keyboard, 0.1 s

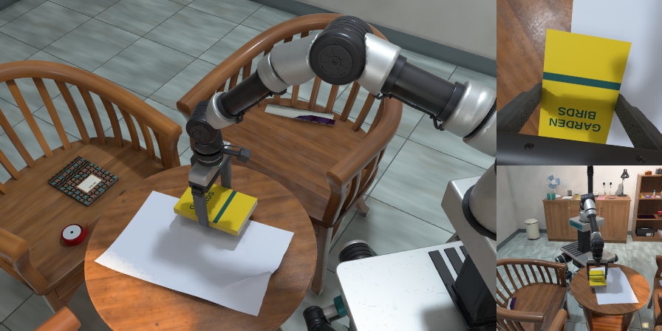R -116 1032 872, 0 100 0, -43 0 -90, 112. Camera 1680, -2 72 70, 100 3 0

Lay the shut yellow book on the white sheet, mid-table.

> a9 f2 s18 x10
